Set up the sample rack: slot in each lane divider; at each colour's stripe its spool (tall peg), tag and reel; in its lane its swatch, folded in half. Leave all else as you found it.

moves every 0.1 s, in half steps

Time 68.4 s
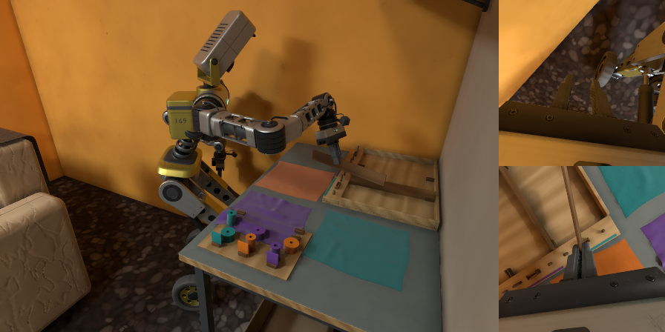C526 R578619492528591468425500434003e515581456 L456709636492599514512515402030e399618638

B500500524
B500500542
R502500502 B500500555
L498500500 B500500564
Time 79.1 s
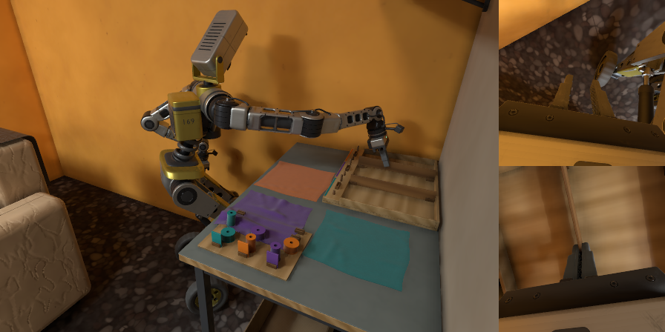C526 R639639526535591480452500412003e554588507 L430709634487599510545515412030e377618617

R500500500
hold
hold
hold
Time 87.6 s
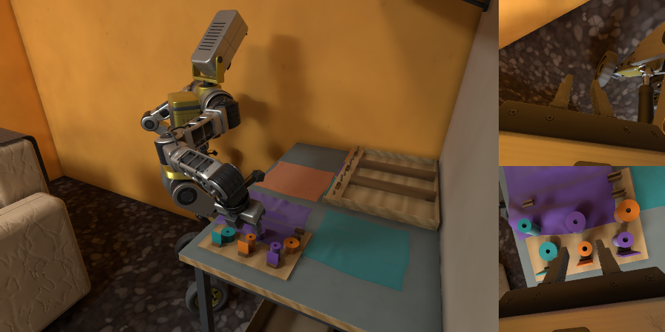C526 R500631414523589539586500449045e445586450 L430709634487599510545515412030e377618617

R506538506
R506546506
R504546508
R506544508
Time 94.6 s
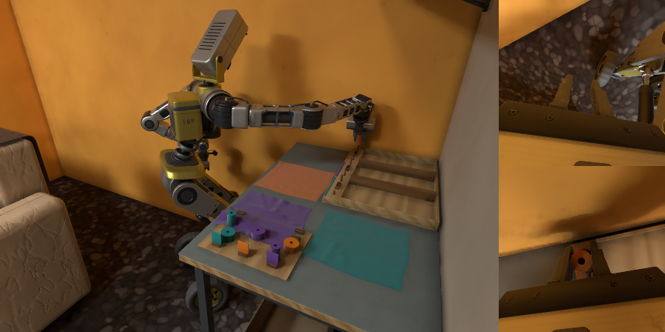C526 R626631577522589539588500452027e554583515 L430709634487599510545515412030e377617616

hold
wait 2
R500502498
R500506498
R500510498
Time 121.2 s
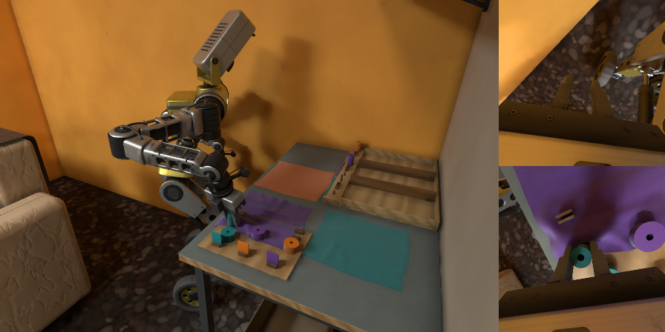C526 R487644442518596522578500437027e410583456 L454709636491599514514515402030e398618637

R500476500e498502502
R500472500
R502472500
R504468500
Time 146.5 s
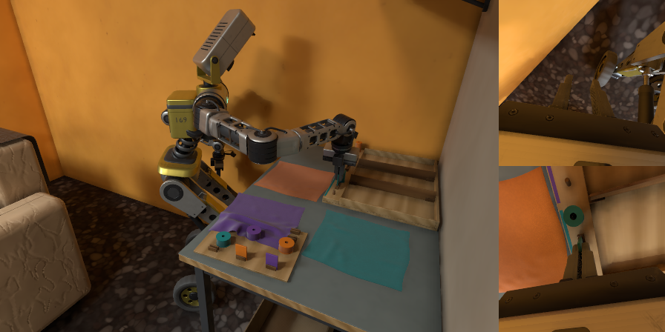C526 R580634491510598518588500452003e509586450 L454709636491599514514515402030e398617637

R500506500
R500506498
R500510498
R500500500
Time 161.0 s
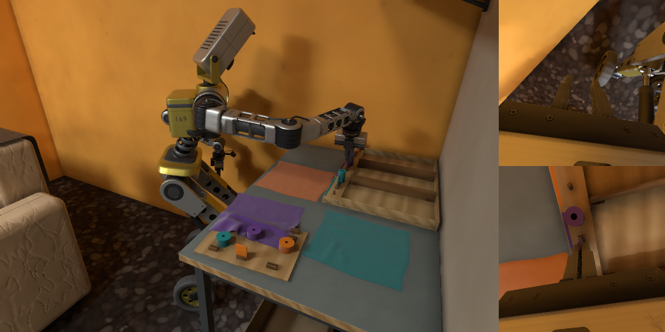C526 R599633527512596523588500453003e530586478 L454709636491599514514515402030e398617637

R500506500
hold
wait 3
R500500498
R500502498
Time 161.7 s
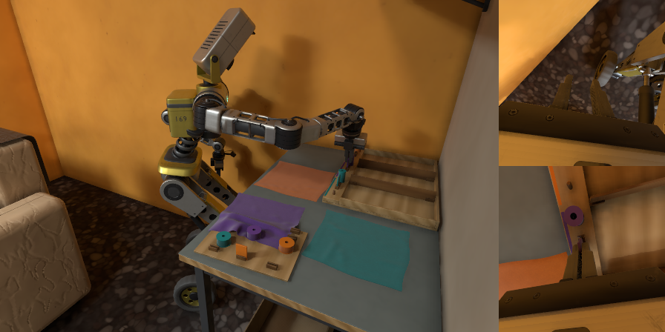C526 R599634527513596523588500453003e530586478 L454709636491599514514515402030e398617637

R500504500
R500506502
R502508502
R502508502
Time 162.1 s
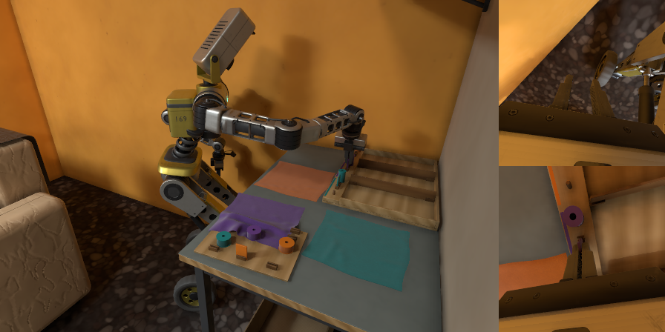C526 R599635527513596523588500453003e530587478 L454709636491599514514515402030e398617637

R500506502
R498506500
R500506500
R500506500
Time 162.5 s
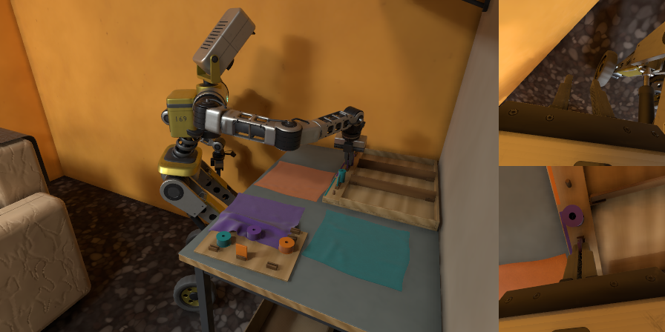C526 R599636527512596523588500453003e530587478 L454709636491599514514515402030e398617637

R500506500
R500506500
R500506500
hold
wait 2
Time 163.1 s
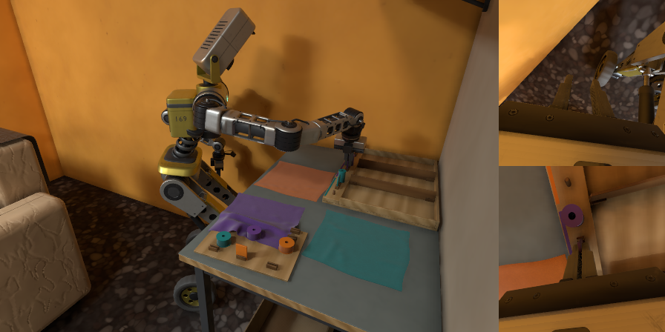C526 R599637527513596523588500453003e530588478 L454709636491599514514515402030e398617637

R500502500500500502517
hold
hold
hold
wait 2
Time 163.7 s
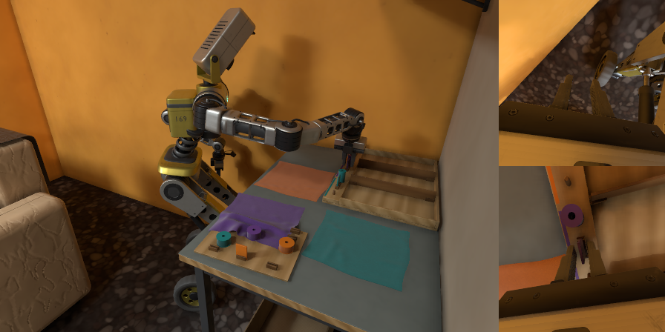C526 R599638527512597523588501453020e530588478 L454709636491599514514515402030e398617637

R498482496
R494466492
R494458490
R490462488500502500500
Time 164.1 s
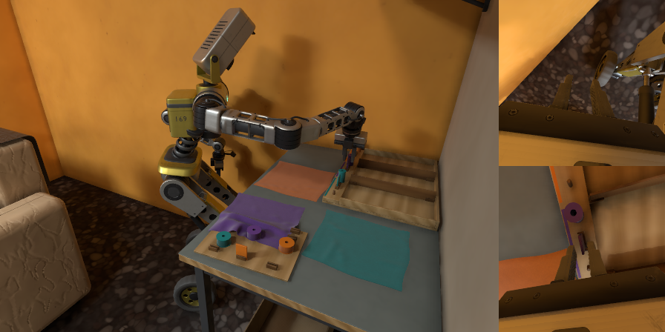C526 R598631525512597523588501452020e530586477 L454709636491599514514515402030e398617637

R477468473500508498500
R464470454502516498500
R458472442502518498500
R456474440502518498500e453488434
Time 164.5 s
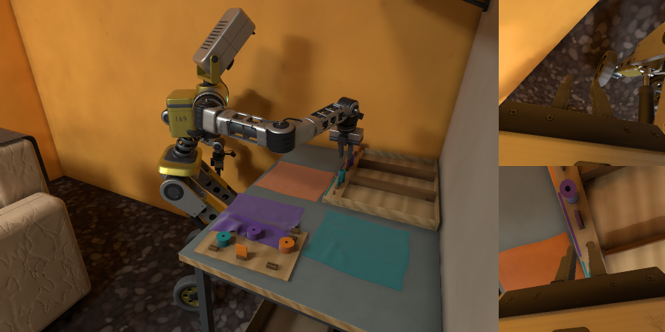C526 R591624515516596522582499443020e524584466 L454709636491599514514515402030e398617637

R456476440502518498500e450488438
R453478436502520498500e444492440
R441488428502526498500e427500433
R429494421502530494500e411496428
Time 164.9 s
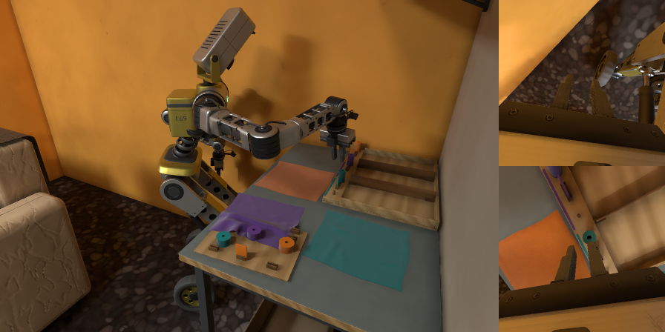C526 R579620501523595521571498429020e511582451 L454709636491599514514515402030e398617637

R427500419502532492500e399496432
R431498419502532492500e396496444
R435496419502532494500e396492454
R433500419502530494500
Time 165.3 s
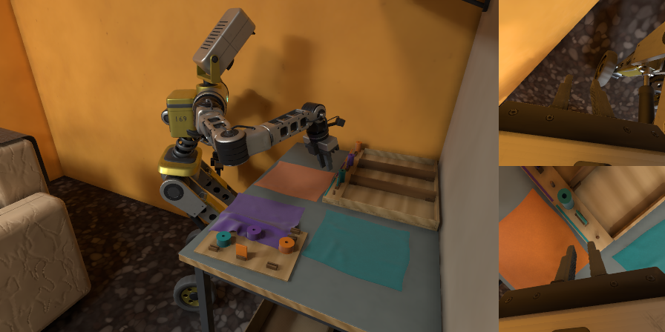C526 R564620483533593515552496414020e488581438 L454709636491599514514515402030e398617637

R431502417502532492500
R429502415502532492500
R429502415502532492500
R429502415502532492500
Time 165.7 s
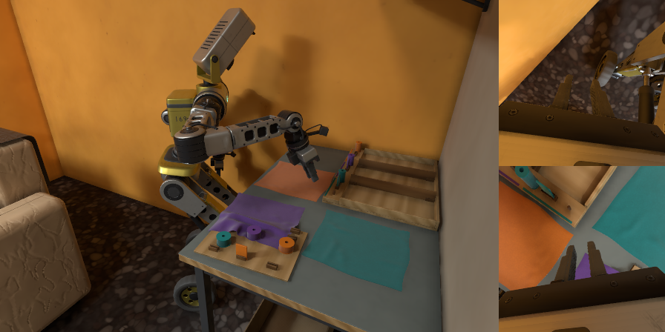C526 R549621465542590508529495405020e463577434 L454709636491599514514515402030e398617637

R427504417502532494500
R425504417502532494500e389486522
R427504417502532492500e395492530
R429502417502532492500
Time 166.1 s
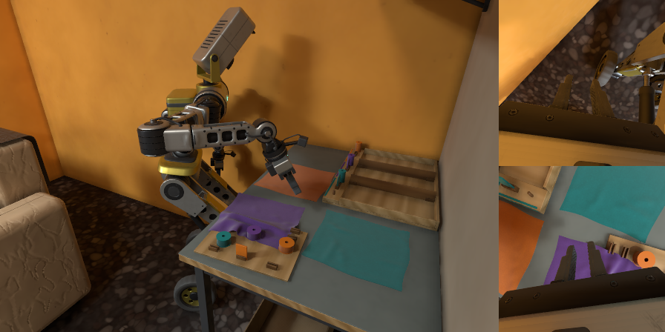C526 R534621447548588499505496400020e438574438 L454709636491599514514515402030e398616637

R427500417502532492500
R425496417502532492500
R423498417502532492500
R423498417500532492500e438508546
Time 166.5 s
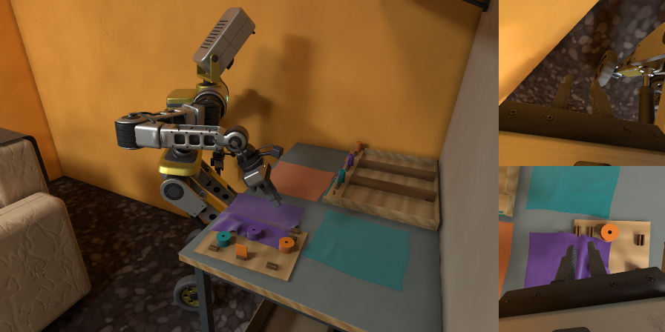C526 R517621429552585488481498402020e420573448 L454709636491599514514515402030e398617637

R423498417500532494500e444512544
R429500421502530494500
R440510440502522494500
R450522458498512496500
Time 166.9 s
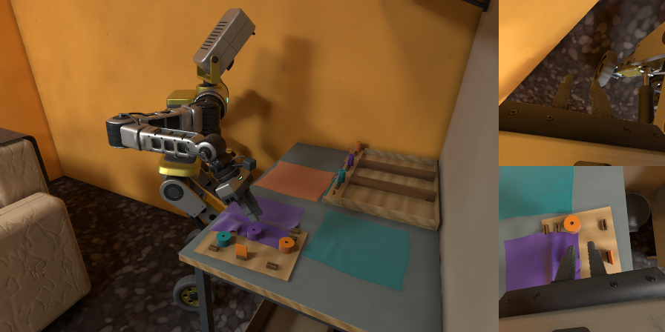C526 R503622414553582480463500407020e410575456 L454709636491599514514515402030e398617637

R455526466498508498500
R457524466498506498500
R459524468498506498500
R461522472498506498500
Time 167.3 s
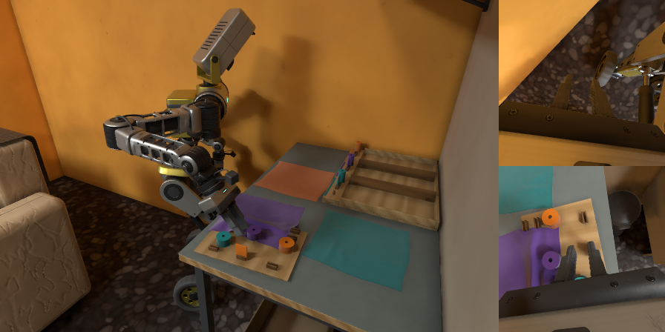C526 R494628407553581476459500409020e406578460 L454709636491599514514515402030e398617637

R477514481
hold
R500502500
hold
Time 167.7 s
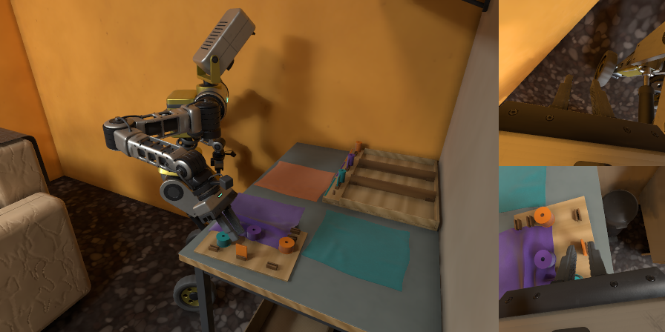C526 R492629405553581475458500409020e405579461 L454709636491599514514515402030e398617637

R500504500500500500505
R506522498
R514542495500500500497
R516552493e515524485
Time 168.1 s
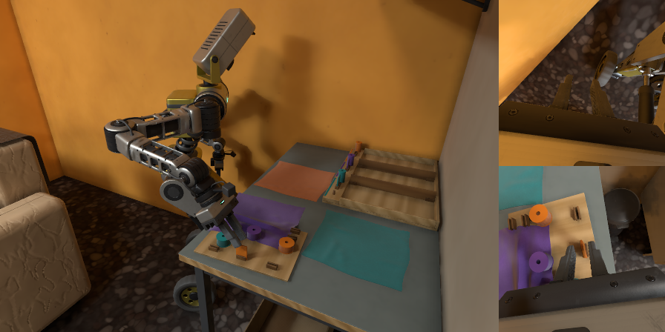C526 R494635405553581475458500409022e406580460 L454709636491599514514515402030e398617637

R512548494
R508530496
hold
R500500500502500500500
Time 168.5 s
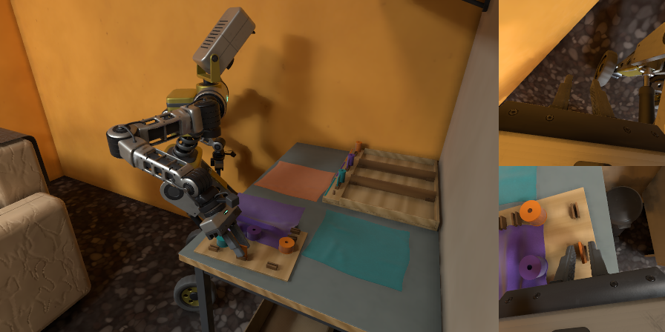C526 R496640404553581475458500409022e408583458 L454709636491599514514515402030e398617637

hold
hold
R500500500500500500494
hold
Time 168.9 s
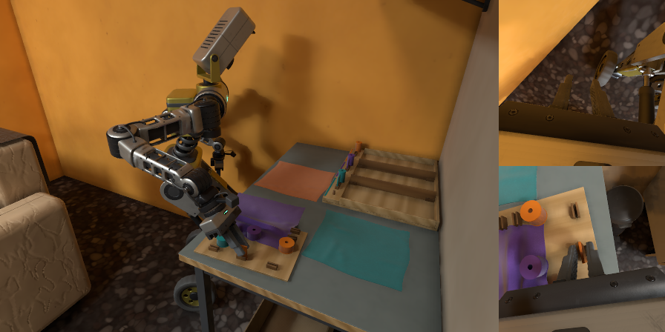C526 R496640404553581476458501409016e408583458 L454709636491599514514515402030e398617637

R500500500500500500494
hold
R500500500500500500497
hold
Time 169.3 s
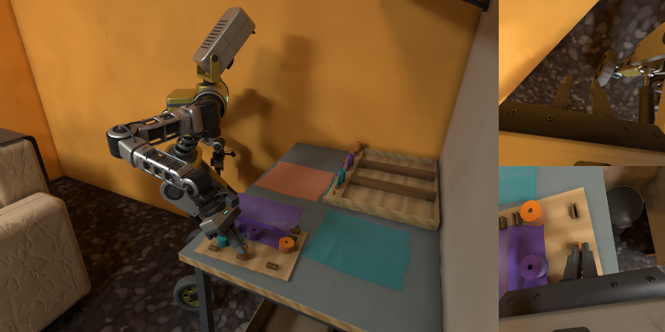C526 R496640404553581476458500409004e408583458 L454709636491599514514515402030e398617637

R500500500500500500497
hold
hold
R498478500500500500504
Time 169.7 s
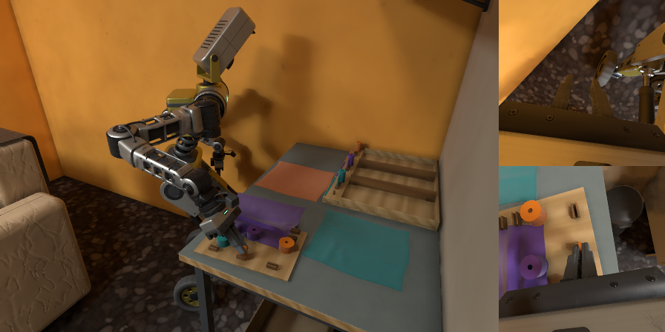C526 R495640404553581476458501409003e408583458 L454709636491599514514515402030e398617637

R500454502
R510432508
R523422517500498500500
R544444542500486500500
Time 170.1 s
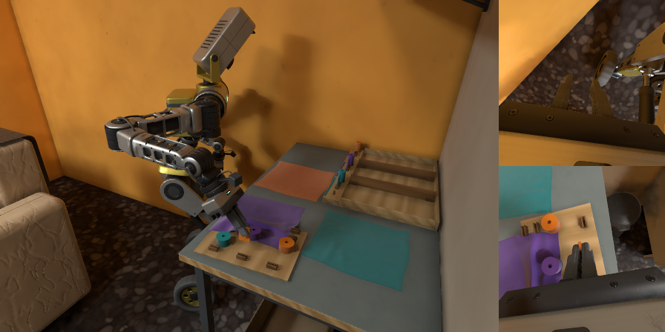C526 R499625407554581477460500409003e408578458 L454709636491599514514515402030e398617637

R563476565500472500500e519500481
R579490577500466498500e525508473
R583490583500466498500e535504467
R583490583500466500500e544498462
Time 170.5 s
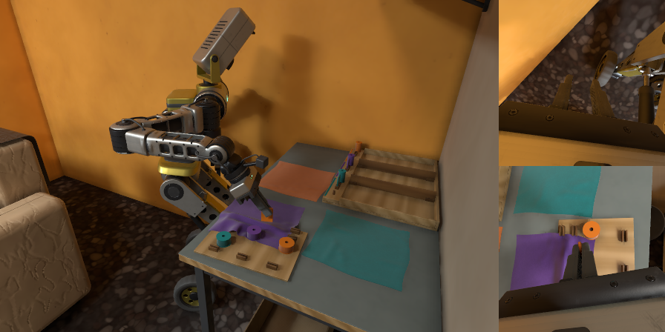C526 R515623424558581490483500401003e413578453 L454709636491599514514515402030e398617637

R581492581500466500500e554500458
R579488579500466500500e558500458
R577486579500466500500
R575492579500466500500
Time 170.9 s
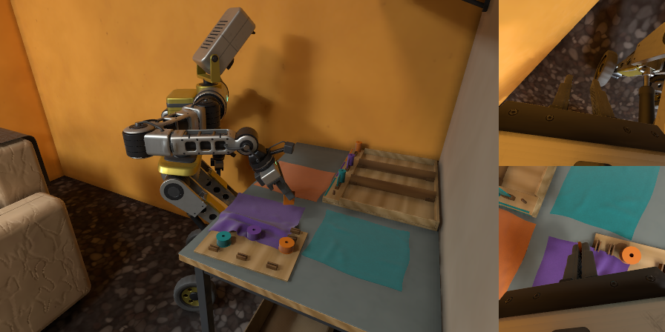C526 R532620441558581505508500400003e426578444 L454709636491599514514515402030e398617637

R575496579500466498500
R575494579500466498500
R575490577500466500500
R577490579500466500500
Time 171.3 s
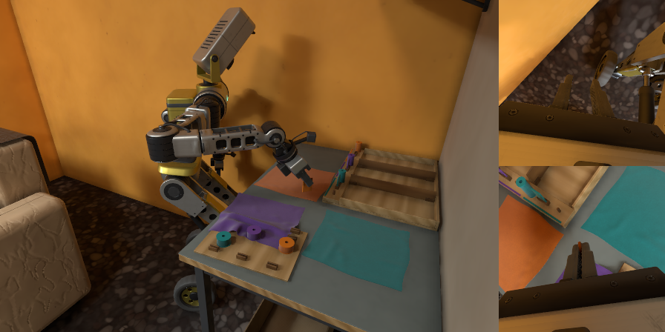C526 R548619458555581519533500406003e444578436 L454709636491599514514515402030e398617637

R575492581500466500500
R567496583500474500500
R559500584500480498500
R555502586500484498500
